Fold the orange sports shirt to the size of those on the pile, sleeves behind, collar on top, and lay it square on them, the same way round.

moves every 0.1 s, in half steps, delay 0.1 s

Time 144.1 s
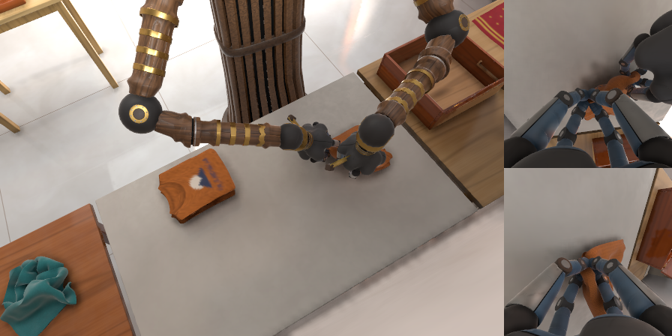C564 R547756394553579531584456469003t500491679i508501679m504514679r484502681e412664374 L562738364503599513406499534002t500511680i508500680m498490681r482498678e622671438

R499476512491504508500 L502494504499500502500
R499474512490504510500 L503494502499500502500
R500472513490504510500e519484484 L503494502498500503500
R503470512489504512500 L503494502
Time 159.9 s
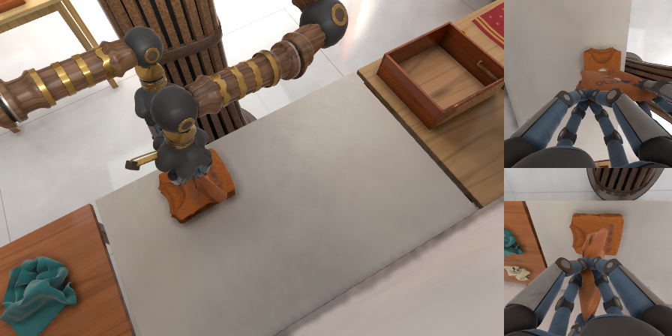C564 R422688370491598483596503472003t500491679i508501679m503514679r484501681e347593326 L440680335482598502406482529002t500511680i508500680m498490680r482498678e528630406

R452500491499498502500 L453502493498498503500e472494477
R453498490498498503500 L453500490498498503500e474490475
R451498489 L452500487498498503500t500485492i481500488m502521487r516502491
R451500486499500504500 L452500487496500505500t500487492i483500489m502519488r515502492
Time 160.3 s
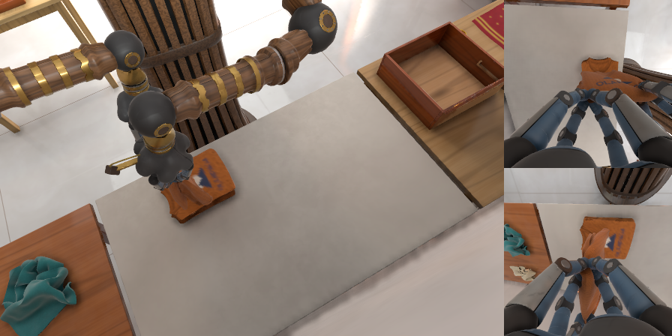C564 R411689367490598482596505473003t500491679i508501679m503514679r484501681e336589327 L429680333480598501406481528002t500511680i508500680m498490680r482498678e521629401

R449500485498500506500e459468502 L450500487496500505500t500485492i481500488m502521487r516502491
R449500485496500505500e462468504 L451500486496500505500t500486492i483500489m502519488r515502492
R449500485496500505500e460470507 L452500484496500505500t500485492i481500488m502521487r516502491
R452500484496500505500e461474509 L454502485496500505500t500483490i478500485m502524484r520502489
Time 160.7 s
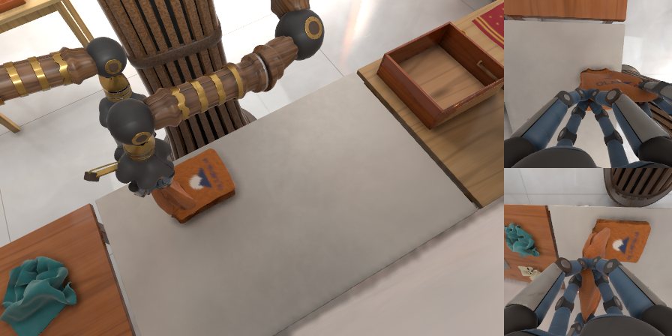C564 R399689363487597481596507473003t500491679i508501679m503514679r484501681e327582329 L418681329477597499407479528002t500511680i508500680m498490680r482498678e514628396

R455500487e463474510 L455502487496500505500t500481488i474500482m502528481r523502486
R461502489499500504500e470476507 L460500490496500505500t500478486i471500479m502531478r526502483
R466502489498500506500e476480505 L467500491496500505500t500480487i473500481m502529480r524502485
R472502491e481482506 L473502492496500505500t500482489i476500484m503526483r521502488
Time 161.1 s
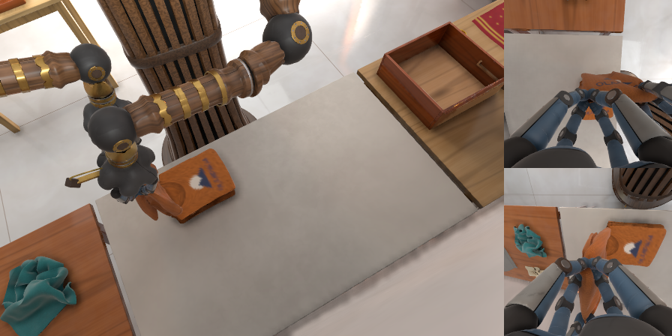C564 R389690359484597480596510473003t500491679i508501679m503514679r484501681e319577331 L408682325475597498407476529001t500511680i508500680m497490680r482498678e507627392

R479502494498500503500 L479504494t500487492i483500489m503519488r514502492
R482504497496500505500 L484506498496500505500
R487508498 L490508497
R491512498498500503500 L491512498496500505500
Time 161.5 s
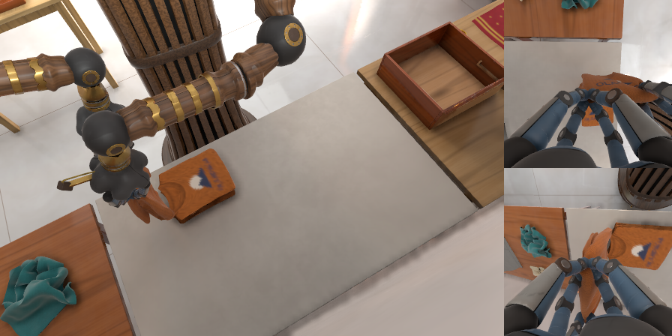C564 R384691357482596478595512473003t500491679i508501679m503514679r484501681e316575332 L403683323472596496408474529002t500511680i508500680m498490680r482499678e503627392

R493516500498500503500 L491516498
R494516498498500503500 L494516498498500503500
R496516499498500503500 L496514499498500503500
R499514502 L499514502
